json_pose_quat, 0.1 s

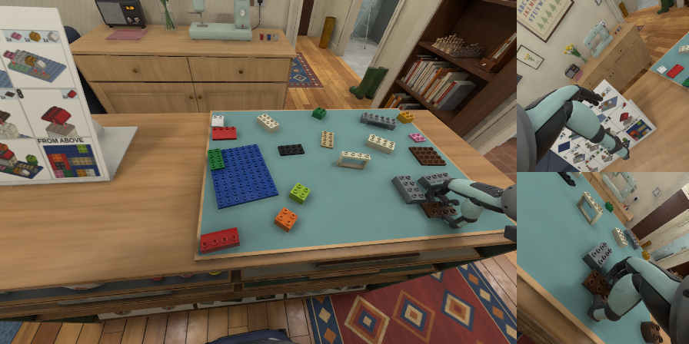R 383 -428 5, -1 0 -100, 100 -2 -1, 15, tips 14 19 90, 15 56 91, 5 37 61. L 503 276 332, 0 0 -100, -100 0 0, 81, tips 13 10 103, 18 -89 104, 3 -90 105. Base. Head -9 32. Camera 250 -14 345, 63 -13 -77, -14 -99 5
{"right": {"position": [0.383, -0.428, 0.005], "rotation": [0.003, -0.714, -0.700, 0.001], "gripper": 0.015, "thumb": [0.014, 0.019, 0.090], "index": [0.015, 0.056, 0.091], "middle": [0.005, 0.037, 0.061]}, "left": {"position": [0.503, 0.276, 0.332], "rotation": [0.001, 0.707, -0.707, -0.001], "gripper": 0.081, "thumb": [0.013, 0.010, 0.103], "index": [0.018, -0.089, 0.104], "middle": [0.003, -0.090, 0.105]}, "base": [0.000, 0.000, 0.000], "head": [-0.149, 0.551]}

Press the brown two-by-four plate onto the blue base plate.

{"right": {"gripper": 0.010, "thumb": [0.014, 0.022, 0.090], "index": [0.015, 0.053, 0.090], "middle": [0.005, 0.037, 0.058]}, "left": {"position": [0.503, 0.276, 0.333]}}
